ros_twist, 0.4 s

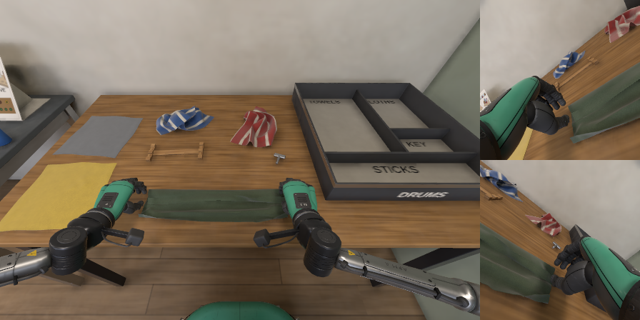R 410 -127 54, 47 0 -88, 88 0 47, 18, tips 15 30 124, 21 63 126, 5 64 125, -12 64 122, -28 66 110. L 412 285 52, 47 0 -89, -89 0 -47, 18, tips 15 -30 125, 21 -63 125, 4 -63 125, -13 -64 122, -28 -66 109. Base. Head 0 43. Camera 120 0 535, 67 0 -74, 0 -100 0

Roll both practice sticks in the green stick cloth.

right_twist: {linear: {x: -0.014, y: -0.001, z: 0.023}, angular: {x: -0.01, y: 0.19, z: 0.00}}
right_gripper: {position: 0.018}
right_thumb: {thumb_x: 0.000, thumb_y: 0.000, thumb_z: 0.000}
right_index: {index_x: 0.000, index_y: 0.000, index_z: 0.000}
right_middle: {middle_x: 0.000, middle_y: 0.000, middle_z: 0.000}
right_ring: {ring_x: 0.000, ring_y: 0.000, ring_z: 0.000}
right_little: {little_x: 0.000, little_y: 0.000, little_z: 0.000}
left_twist: {linear: {x: -0.013, y: 0.000, z: 0.022}, angular: {x: 0.00, y: 0.19, z: 0.00}}
left_gripper: {position: 0.018}
left_thumb: {thumb_x: 0.000, thumb_y: 0.000, thumb_z: 0.000}
left_index: {index_x: 0.000, index_y: 0.000, index_z: 0.000}
left_middle: {middle_x: 0.000, middle_y: 0.000, middle_z: 0.000}
left_ring: {ring_x: 0.000, ring_y: 0.000, ring_z: 0.000}
left_little: {little_x: 0.000, little_y: 0.000, little_z: 0.000}
cmd_vel: {linear: {x: 0.000, y: 0.000}, angular: {z: 0.000}}
head: {pan: 0.00, tilt: 0.00}
